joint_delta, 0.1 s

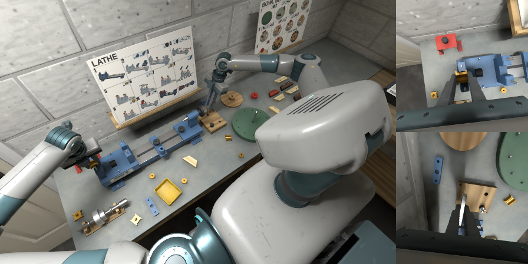R joints 76 49 -86 93 -89 73 -49, 635 -267 103, 0 26 -97, -100 -1 0, 12. L joints 90 63 -96 117 74 -75 57, 588 349 180, 26 -1 -97, 0 -100 1, 31. Torso joints 806. Base. Camera 49 220 926, 47 -34 -82, -57 -82 1

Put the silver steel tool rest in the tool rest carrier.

R502501501501502503501488 L500500500500500500500469 B500500500
